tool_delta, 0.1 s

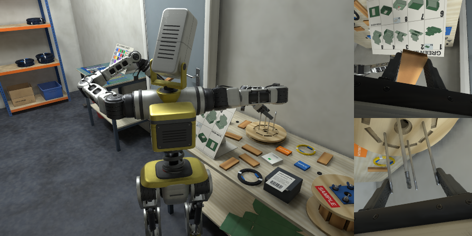R 532 666 1332, 76 64 -9, 12 0 99, 89. L -88 459 1352, 70 71 9, -13 0 99, 45. Base. Camera 1620, -1 46 89, 100 2 0

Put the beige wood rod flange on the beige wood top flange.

R503500501500500500490 L500500500500500500490 B500500500
